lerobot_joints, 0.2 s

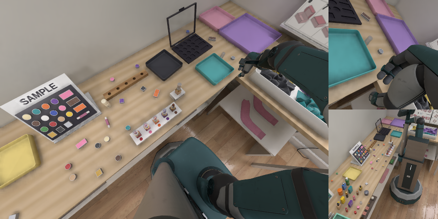R joints -30 7 112 24 0, 502 278 145, 0 0 -100, 86 50 0, 27, tips 16 27 123, 21 69 124, 4 70 125. Torso joints 480. Base. Head 52 69. Camera -25 217 606, 23 28 -93, 78 -62 0
{"j1.pos": -30.5, "j2.pos": 7.5, "j3.pos": 112.0, "j4.pos": 23.5, "j5.pos": 0.3, "grip.pos": 28, "thumb_x.pos": 15.6, "thumb_y.pos": 27.4, "thumb_z.pos": 123.3, "index_x.pos": 21.1, "index_y.pos": 68.7, "index_z.pos": 124.4, "middle_x.pos": 4.3, "middle_y.pos": 69.8, "middle_z.pos": 124.7, "t1.pos": 480.0, "forward.pos": 0.0, "left.pos": 0.0, "turn_left.pos": 0.0, "pan.pos": 51.5, "tilt.pos": 68.7}

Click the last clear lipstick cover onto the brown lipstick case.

{"j1.pos": -31.4, "j2.pos": 11.2, "j3.pos": 107.3, "j4.pos": 24.8, "j5.pos": 0.4, "grip.pos": 32, "thumb_x.pos": 15.5, "thumb_y.pos": 24.1, "thumb_z.pos": 124.0, "index_x.pos": 21.1, "index_y.pos": 69.3, "index_z.pos": 125.7, "middle_x.pos": 4.3, "middle_y.pos": 69.2, "middle_z.pos": 125.0, "t1.pos": 480.0, "forward.pos": 0.3, "left.pos": 0.0, "turn_left.pos": 0.0, "pan.pos": 51.6, "tilt.pos": 68.7}
